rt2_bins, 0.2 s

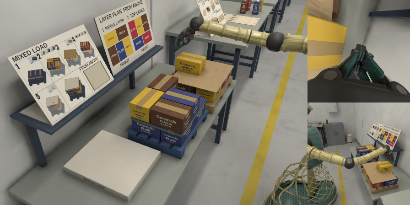R 1126 -86 288, 55 13 -82, 80 19 57, 0. Base. Camera 65 1311 1040, 55 -61 -56, -74 -67 0

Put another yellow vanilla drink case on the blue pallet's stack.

0 128 127 121 128 127 127 254 128 128 128
